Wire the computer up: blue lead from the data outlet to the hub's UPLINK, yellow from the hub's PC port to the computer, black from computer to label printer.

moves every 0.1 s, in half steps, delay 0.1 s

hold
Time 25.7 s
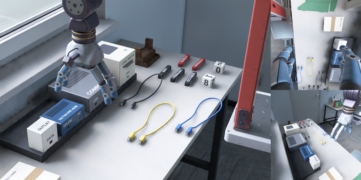C531 R471658507500600500408500539126t518426647i518574647m482574647r482426647e535531481

R499500497 B501500500
R497500496 B502500500
R498500495 B503500500
R497500496
R499500497
hold
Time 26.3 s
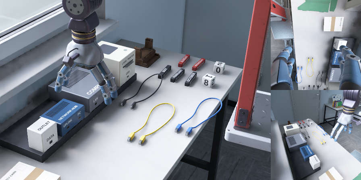C531 R471658507500600500408500539126t518426647i518574647m482574647r482426647e535531481

hold
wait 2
R501500503
B500500501
R503500504 B500500502
R503500504500502500500 B500500503
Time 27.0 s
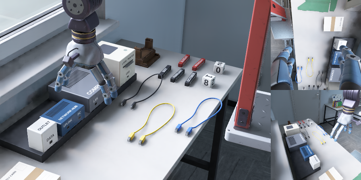C531 R471658507500600500408500539126t518426647i518574647m482574647r482426647e535531481

R505500507 B500500504
R505500509500502500500 B500500504
R506500510500502500500 B500500505
R506500510 B500500505
R507500513500502500500 B500500506
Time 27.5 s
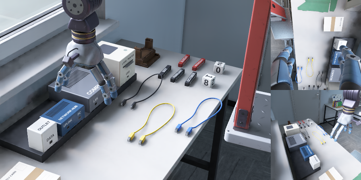C531 R471658507500600500408500539126t518426647i518574647m482574647r482426647e534530481

R509500513500504500500 B500500507
R509500513 B500500508
R511500514500504500500 B500500509
R511500517500504500500 B500500509
R513500518500504500500 B500500510
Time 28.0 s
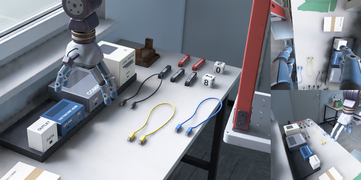C531 R471658507500600500408500539126t518426647i518574647m482574647r482426647e534530482

R513500518500504500500 B500500510
R514500519500504500500 B500500511
R515500522500504500500 B500500512
R515500522500504500500 B500500513
R516500523500506500500 B500500513
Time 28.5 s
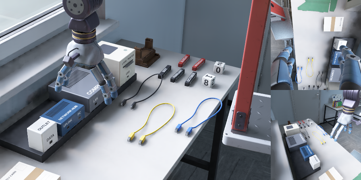C531 R471658507500600500408500539126t518426647i518574647m482574647r482426647e533529482

R518500525500506500500 B500500514
R518500528500506500500 B500500514
R518500528500506500500 B500500515
R518500528500506500500 B500500516
R519500529501506498500 B500500517
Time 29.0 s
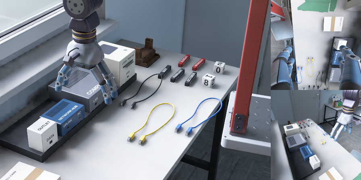C531 R471658507500600500408500539126t518426647i518574647m482574647r482426647e533528482

R521500530501508498500 B500500517
R522500532500508500500 B500500517
R522500532500508500500 B500500518
R523500534500506500500 B500500519
R525500533500508500500 B500500519
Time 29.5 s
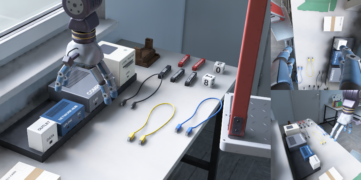C531 R471658507500600500408500540126t518426647i518574647m482574647r482426647e532528482

R526500535500508500500 B500500520
R526500535500508500500 B500500520
R524500537500508500500 B500500521
R527500540500508500500 B500500521
R527500539500508500500 B500500522
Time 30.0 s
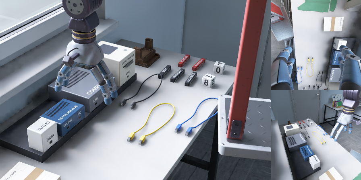C531 R471658507500600500408500539126t518426647i518574647m482574647r482426647e530526483

R528500538500508500500 B500500522
R528500541500510500500 B500500523
R528500543500510500500 B500500523
R529500542501510499500 B500500523
R530500541501510499500 B500500523
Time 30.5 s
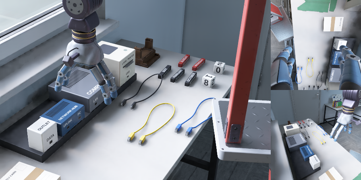C531 R471658507500600500408500539126t518426647i518574647m482574647r482426647e529525483

R531500543500510500500 B500500524
R531500545500510500500 B500500525
R531500545500510500500 B500500525
R531500544500510500500 B500500525
R533500545500510500500 B500500526
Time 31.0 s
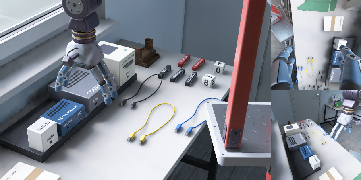C531 R471658507500600500408500540126t518426647i518574647m482574647r482426647e527524483

R532500546500510500500 B500500526
R532500546500510500500 B500500526
R534500547500510500500 B500500526
R534500547502510499500 B500500527
R533500547502510499500 B500500527
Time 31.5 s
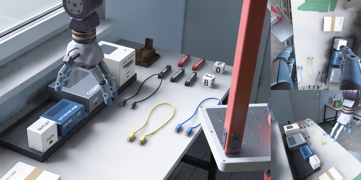C531 R471658507500600500408500539126t518426647i518574647m482574647r482426647e526523483

R533500548500512500500 B500500527
R533500547500512500500 B500500527
R534500547500512500500 B500500528
R534500549500510500500 B500500528
R535500549500510500500 B500500528
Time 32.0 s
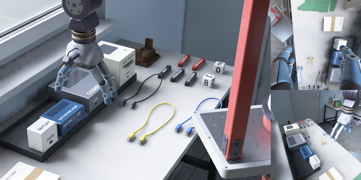C531 R471658507500600500408500540126t518426647i518574647m482574647r482426647e525522483

R536500549500510500500 B500500527
R535500549502512499500 B500500528
R534500550502512499500 B500500528
R534500548500512500500 B500500528
R536500550500510500500 B500500528
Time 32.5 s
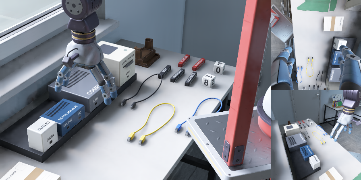C531 R471658507500600500408500539126t518426647i518574647m482574647r482426647e523520483

R535500550500510500500 B500500528
R536500550500512500500 B500500528
R536500548500512500500 B500500528
R535500549500512500500 B500500528
R534500550500510500500 B500500528
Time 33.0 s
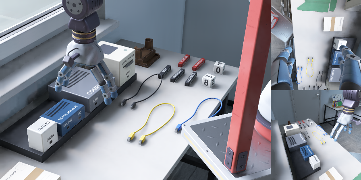C531 R471658507500600500408500539126t518426647i518574647m482574647r482426647e521519482

R535500550500510500500 B500500527
R535500548502510499500 B500500527
R534500549502512499500 B500500527
R535500549500512500500 B500500528
R534500548500512500500 B500500527
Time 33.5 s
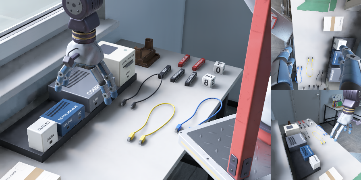C531 R471658507500600500408500539126t518426647i518574647m482574647r482426647e520519482

R535500548500510500500 B500500527
R532500549500510500500 B500500527
R533500547500510498500 B500500527
R531500546500510498500 B500500526
R533500546500510500500 B500500526
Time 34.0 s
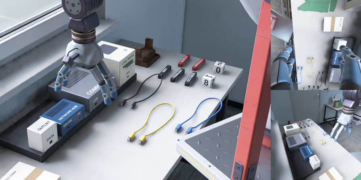C531 R471658507500600500408500539126t518426647i518574647m482574647r482426647e518518481

R534500546500510500500 B500500526
R533498545502510500500 B500500526
R532500544502510500500 B500500525
R531500544500510500500 B500500524
R530500543500510500500 B500500524
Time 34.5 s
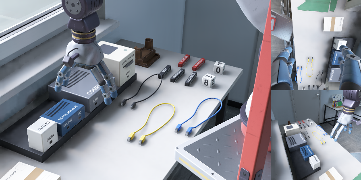C531 R471658507500600500408500539126t518426647i518574647m482574647r482426647e518518481

R529500543500510500500 B500500524
R529500542500510500500 B500500524
R530500542500510500500 B500500523
R529500541500510500500 B500500523
R529500539500508500500 B500500523
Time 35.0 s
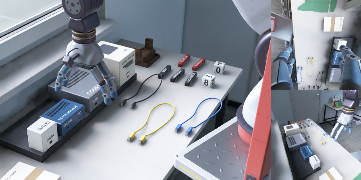C531 R471658507500600500408500539126t518426647i518574647m482574647r482426647e517517480

R526500539500508500500 B500500522
R527500538502508500500 B500500521
R527500538502508498500 B500500521
R525500535500508498500 B500500521
R524500535500508500500 B500500520
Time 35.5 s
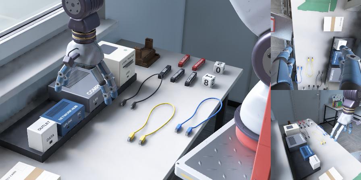C531 R471658507500600500408500539126t518426647i518574647m482574647r482426647e516517479

R524500535500508500500 B500500519
R523500536500508500500 B500500519
R521500534500508500500 B500500519
R523500530500508500500 B500500518
R521500530500508500500 B500500517
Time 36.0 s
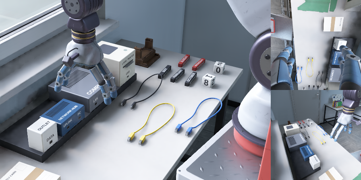C531 R471658507500600500408500539126t518426647i518574647m482574647r482426647e515517478

R521500531500506500500 B500500517
R519500528500506500500 B500500516
R521500527500506500500 B500500516
R518500527500506500500 B500500515
R519500525500506500500 B500500514
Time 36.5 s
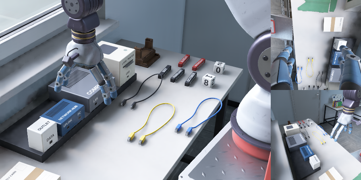C531 R471658506500600500408500539126t518426647i518574647m482574647r482426647e515517478

R517500523 B500500513
R517500523500504500500 B500500513
R515500523500506500500 B500500513
R513500520 B500500512
R513500520502504499500 B500500511
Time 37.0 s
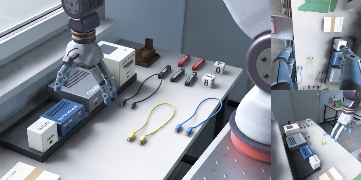C531 R471658506500600499408500539126t518426647i518574647m482574647r482426647e514517477

R511500518502504499500 B500500510
R511500518500504500500 B500500509
R512500516500504500500 B500500509
R510500514500504500500 B500500508
R509500511 B500500508
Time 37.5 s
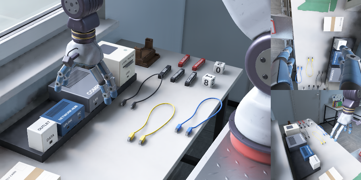C531 R471658506500600500408500539126t518426647i518574647m482574647r482426647e514517477

R508500513500502500500 B500500507
R507500511500502500500 B500500506
R506500508 B500500505
R506500508500502500500 B500500504
R506500508 B500500504
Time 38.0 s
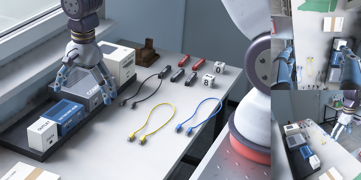C531 R471658506500600500408500539126t518426647i518574647m482574647r482426647e514517477

R504500506500502500500 B500500503
B500500503
R501500503
R501500503
hold
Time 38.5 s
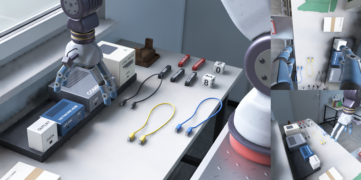C531 R471658506500600500408500539126t518426647i518574647m482574647r482426647e514517476

hold
R499500497 B500499500
R498500495 B500498500
R498500495 B500496500
R496500494 B500496500
R496500492 B500495500
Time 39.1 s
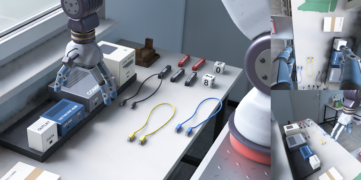C531 R471658506500600500408500539126t518426647i518574647m482574647r482426647e514517477

R495500490 B500495500
R495500490 B500494500
R493500489 B500494500
R492500486 B500493500
R492500486 B500492500
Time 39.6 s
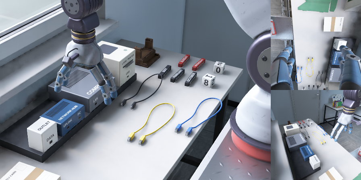C531 R471658506500600500408500539126t518426647i518574647m482574647r482426647e514517478

R492500486 B500491500
R491500484 B500491500
R490500481 B500490500
R490500481 B500490500
R490500481 B500489500
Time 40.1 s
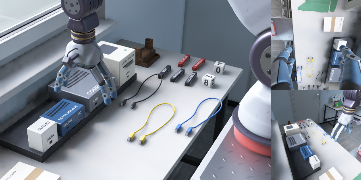C531 R471658506500600500408500539126t518426647i518574647m482574647r482426647e515517479

R489500479 B500488500
R487500478 B500487500
R487500478 B500487500
R487500476 B500487500
R487500476 B500486500
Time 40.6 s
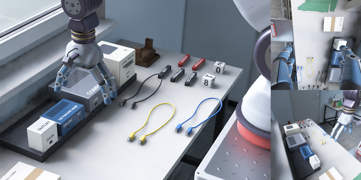C531 R471658506500600500408500539126t518426647i518574647m482574647r482426647e517517482

R486500475 B500485500
R484500473 B500485500
R484500473 B500485500
R484500473 B500484500
R485500471 B500483500
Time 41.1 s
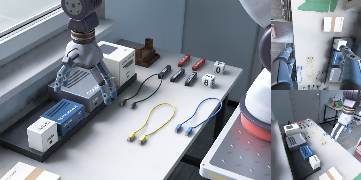C531 R470658506500600500408500539126t518426647i518574647m482574647r482426647e518517485

R485500471 B500483500
R483500470 B500483500
R483502470 B500483500
R484502468 B500482500
R482500468 B500482500
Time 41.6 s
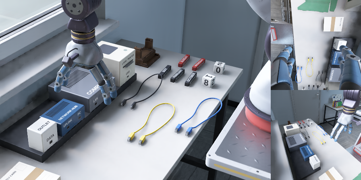C531 R471658506500600500408500539126t518426647i518574647m482574647r482426647e520517487

R482498468 B500482500
R482500468 B500482499
R482500468 B500481499
R482500468 B500481500
R482498468 B500481500
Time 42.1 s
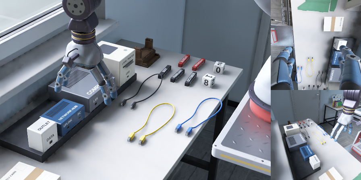C531 R471658507500600500408500539126t518426647i518574647m482574647r482426647e522518492

R483500466 B500481500
R482500468 B500481500
R481500465 B500481500
R480500467 B500481500
R480500467 B500480500
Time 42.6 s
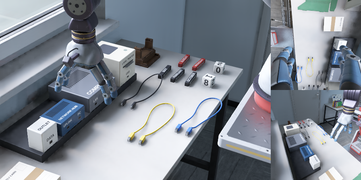C531 R471658507500600500408500539126t518426647i518574647m482574647r482426647e525519495

R482500468 B500480500
R483500466 B500481500
R483500466 B500481500
R482500468 B500481500
R482500468 B500481500
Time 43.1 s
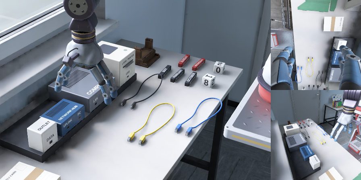C531 R471658507500600500408500539126t518426647i518574647m482574647r482426647e527520498

R482500468 B500482500
R482500468 B500482500
R482500468 B500482500
R484502468 B500482500
R484500468 B500482500
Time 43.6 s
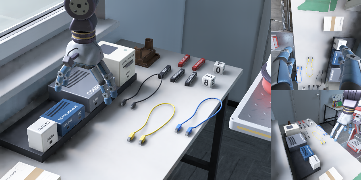C531 R471658507500600500408500539126t518426647i518574647m482574647r482426647e529522502

R483500470 B500483500
R483500470 B500483500
R483500470 B500484500
R484500473 B500484500
R484500473 B500484499
